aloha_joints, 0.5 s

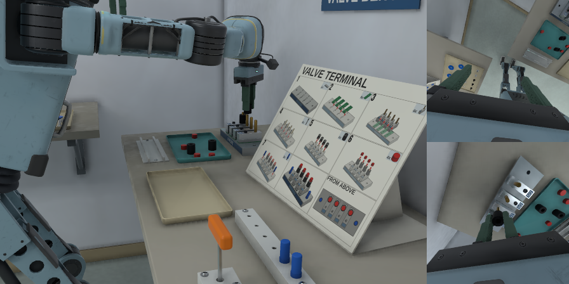R joints 105 8 -82 53 -100 91 -79, 622 -71 115, -1 1 -100, -83 -56 0, 23. L joints 10 127 45 121 -45 92 -129, 330 279 391, 0 0 -100, 0 -100 0, 110. Torso joints 444. Base. Camera -52 -1196 381, 42 86 -28, 90 -44 -1
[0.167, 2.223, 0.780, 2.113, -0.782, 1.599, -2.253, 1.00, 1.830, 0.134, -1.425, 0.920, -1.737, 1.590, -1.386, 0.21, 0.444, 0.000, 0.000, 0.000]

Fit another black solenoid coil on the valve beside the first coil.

[0.167, 2.223, 0.780, 2.113, -0.782, 1.599, -2.253, 1.00, 1.818, 0.134, -1.430, 0.922, -1.743, 1.578, -1.384, 0.13, 0.444, 0.000, 0.000, 0.000]
